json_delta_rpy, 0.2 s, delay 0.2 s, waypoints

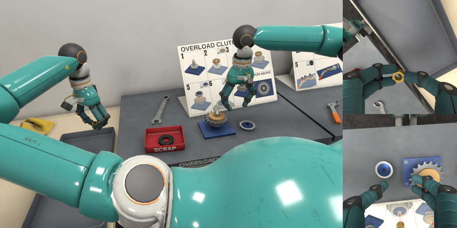R 474 -115 109, 0 0 -100, 0 100 0, 44, tips 0 -31 145, 12 30 147, -12 30 147. L 462 383 112, 0 0 -100, 62 79 0, 10, tips 0 14 129, 12 -13 131, -12 -13 131. Base. Camera -152 200 515, 83 -10 -54, -16 -98 -7

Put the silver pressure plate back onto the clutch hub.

{"right": {"position": {"x": -2.4, "y": -45.2, "z": -50.0}, "rotation": {"roll": -0.1, "pitch": 0.1, "yaw": -0.1}, "thumb": {"thumb_x": 0.0, "thumb_y": -0.7, "thumb_z": -0.2}, "index": {"index_x": 0.0, "index_y": 0.4, "index_z": 0.2}, "middle": {"middle_x": 0.0, "middle_y": -0.1, "middle_z": 0.2}}, "left": {"position": {"x": -0.4, "y": 0.3, "z": -0.5}, "rotation": {"roll": 0.0, "pitch": 0.0, "yaw": -0.7}, "grip": 0.00, "thumb": {"thumb_x": 0.0, "thumb_y": -3.0, "thumb_z": -1.4}, "index": {"index_x": 0.0, "index_y": 1.5, "index_z": -0.6}, "middle": {"middle_x": 0.0, "middle_y": 3.3, "middle_z": -2.1}}, "base": {"forward": 0.1, "left": 0.7, "turn_left": 0.0}}
